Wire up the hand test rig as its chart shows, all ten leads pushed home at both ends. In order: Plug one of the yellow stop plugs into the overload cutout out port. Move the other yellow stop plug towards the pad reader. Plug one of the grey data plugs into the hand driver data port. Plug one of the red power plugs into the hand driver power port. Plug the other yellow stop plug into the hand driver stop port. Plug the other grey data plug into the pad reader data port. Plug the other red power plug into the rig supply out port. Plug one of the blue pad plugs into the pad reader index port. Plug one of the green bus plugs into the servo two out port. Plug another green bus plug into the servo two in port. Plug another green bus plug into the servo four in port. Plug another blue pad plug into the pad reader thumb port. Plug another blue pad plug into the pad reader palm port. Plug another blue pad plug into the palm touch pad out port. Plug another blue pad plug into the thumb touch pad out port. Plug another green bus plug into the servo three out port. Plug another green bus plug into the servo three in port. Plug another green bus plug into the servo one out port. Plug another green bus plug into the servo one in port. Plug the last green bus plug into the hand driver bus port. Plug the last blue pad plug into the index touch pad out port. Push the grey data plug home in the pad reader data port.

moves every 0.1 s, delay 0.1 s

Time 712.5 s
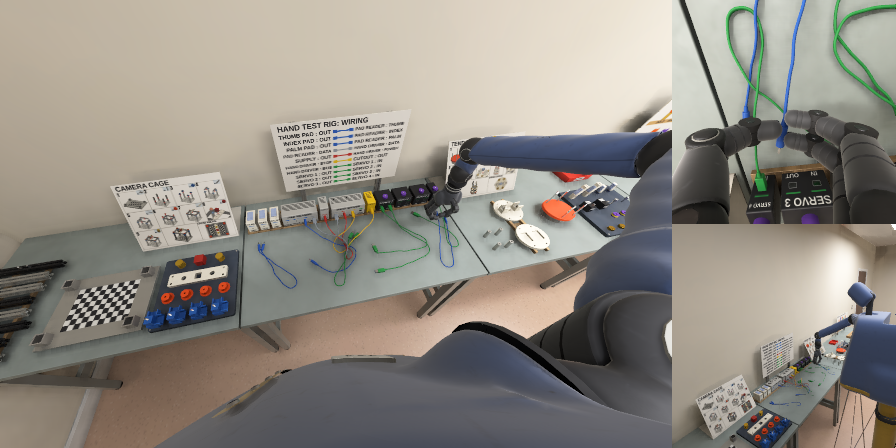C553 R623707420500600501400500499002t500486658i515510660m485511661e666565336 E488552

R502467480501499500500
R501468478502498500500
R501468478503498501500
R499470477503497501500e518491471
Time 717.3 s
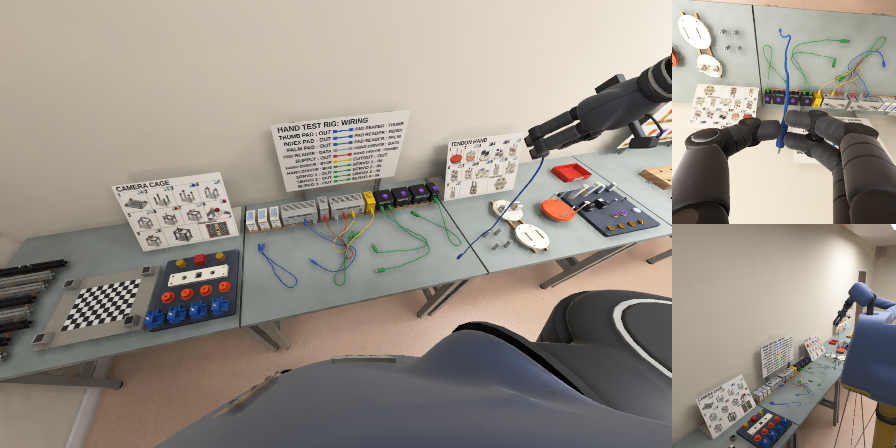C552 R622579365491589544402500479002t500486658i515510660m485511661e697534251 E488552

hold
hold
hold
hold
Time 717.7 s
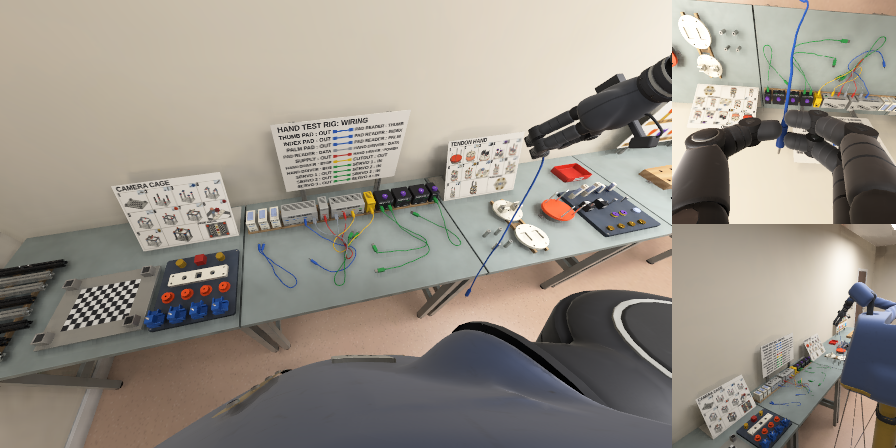C552 R622579365491589544402500479002t500486658i515510660m485511661e697534251 E488552

hold
hold
hold
hold
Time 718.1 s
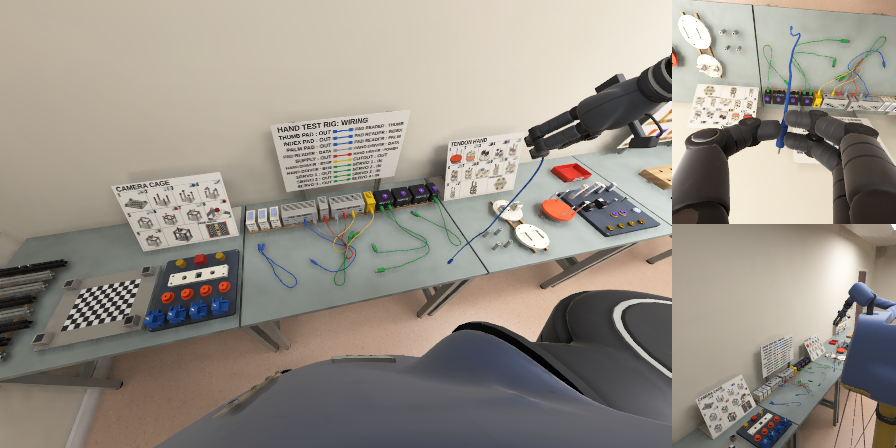C552 R622579365491589544402500479002t500486658i515510660m485511661e697534251 E488552

hold
hold
hold
hold
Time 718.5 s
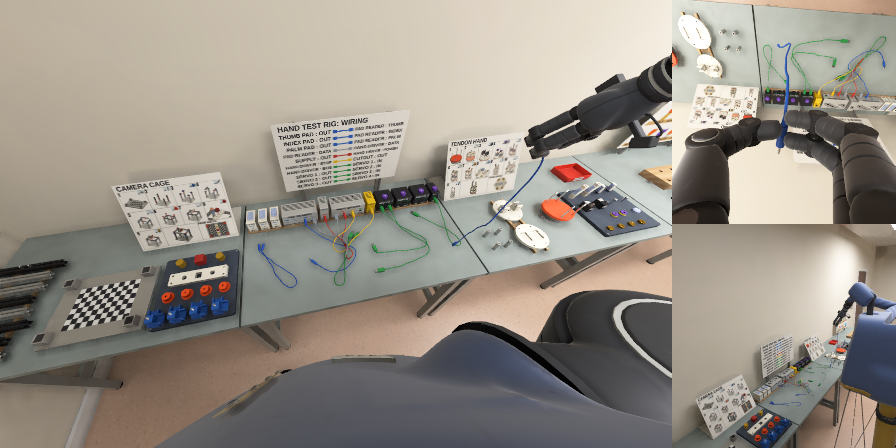C552 R622579365491589544402500479002t500486658i515510660m485511661e697534251 E488552

hold
hold
hold
hold
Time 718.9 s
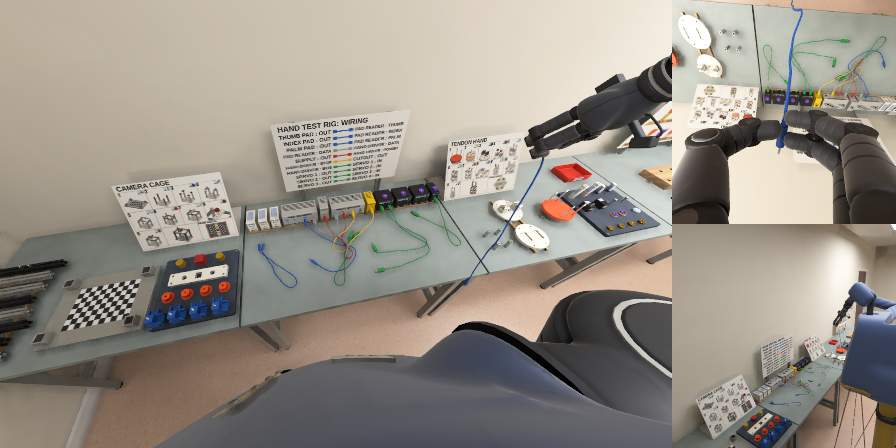C552 R622579365491589544402500479002t500486658i515510660m485511661e697534251 E488552

hold
hold
hold
hold
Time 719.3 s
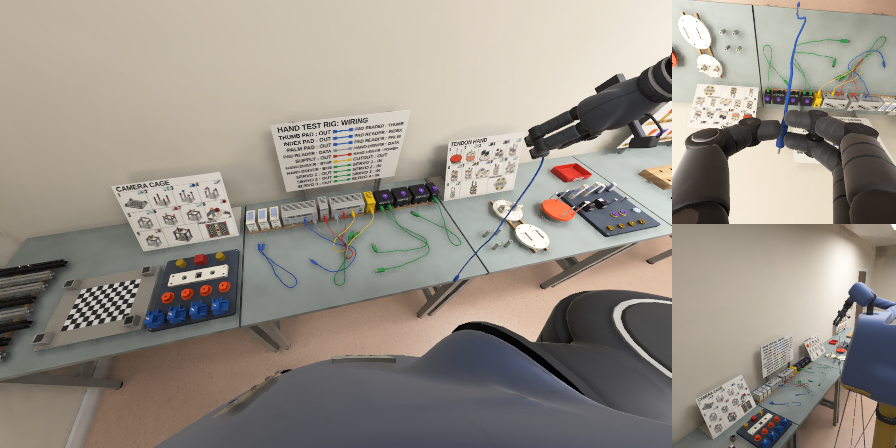C552 R622579365491589544402500479002t500486658i515510660m485511661e697534251 E488552

hold
hold
hold
hold
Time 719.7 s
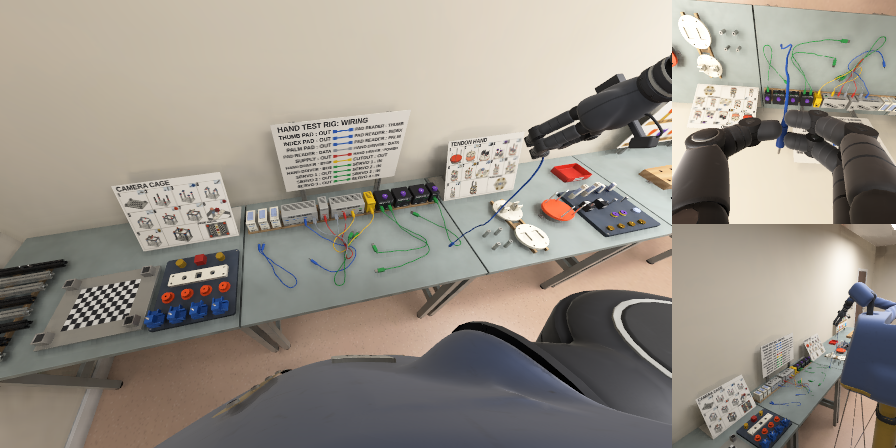C552 R622579365491589544402500479002t500486658i515510660m485511661e697534251 E488552

hold
hold
hold
hold
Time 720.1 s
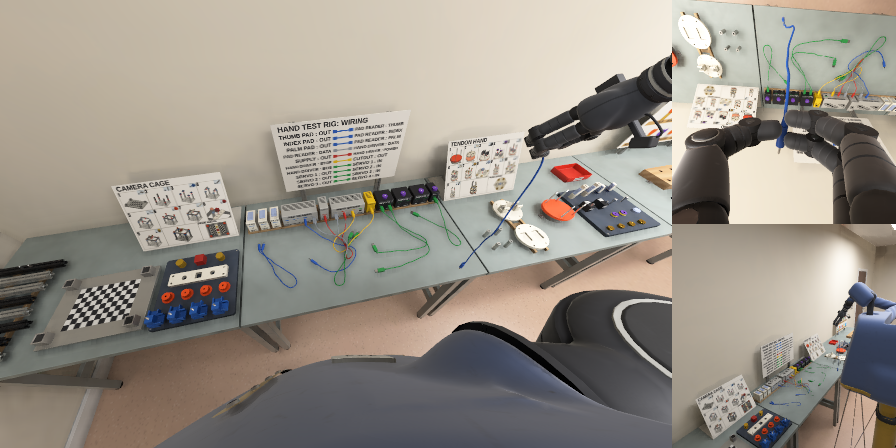C552 R622579365491589544402500479002t500486658i515510660m485511661e697534251 E488552

hold
hold
hold
hold
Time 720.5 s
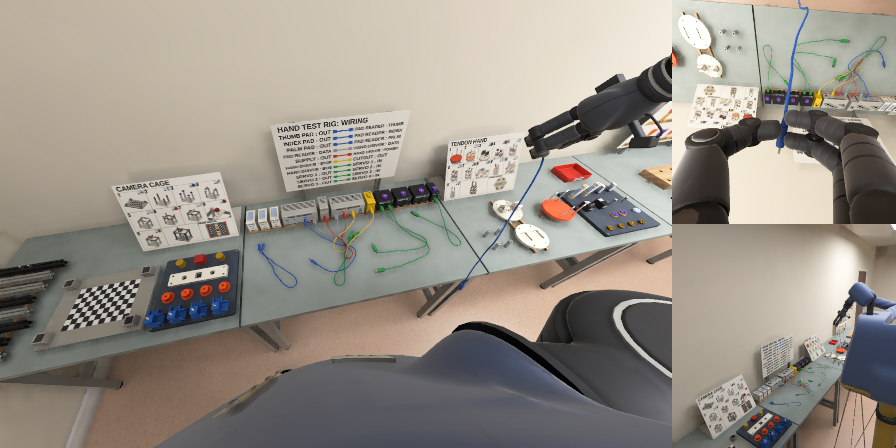C552 R622579365491589544402500479002t500486658i515510660m485511661e697534251 E488552

hold
hold
hold
hold
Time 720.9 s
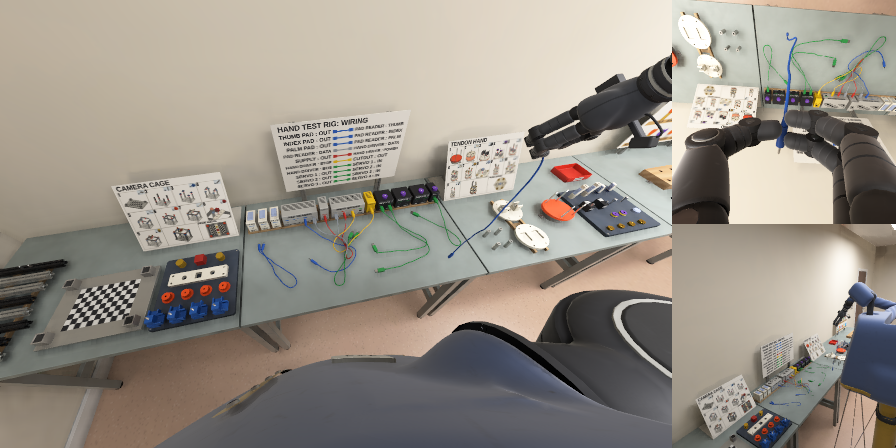C552 R622579365491589544402500479002t500486658i515510660m485511661e697534251 E488552

hold
hold
hold
hold
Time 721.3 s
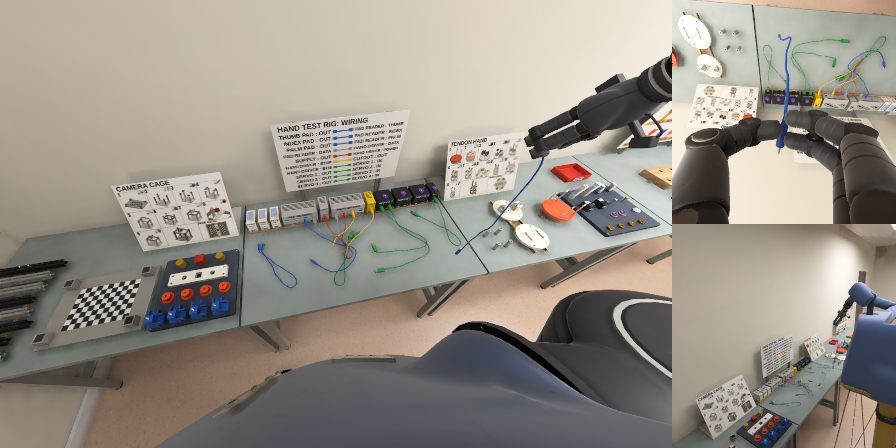C552 R622579365491589544402500479002t500486658i515510660m485511661e697534251 E488552

hold
hold
hold
hold
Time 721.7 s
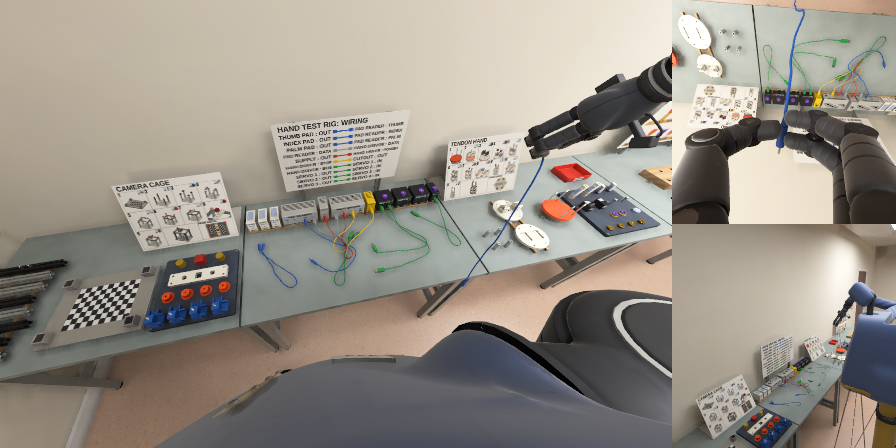C552 R622579365491589544402500479002t500486658i515510660m485511661e697534251 E488552

hold
hold
hold
hold
